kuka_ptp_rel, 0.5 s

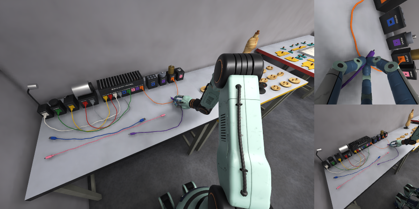R joints 30 45 109 -60 -53 81, 571 -169 36, 82 29 -50, 52 -73 43, 3, tips 0 -10 147, 7 4 147, -9 5 147. Torso joints 255. Base. Camera 47 181 681, 62 -24 -75, -37 -93 0

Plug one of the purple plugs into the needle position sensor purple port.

PTP_REL {A1 0.44, A2 -0.04, A3 0.89, A4 1.04, A5 -2.46, A6 -1.29}
GRIP(0.0)
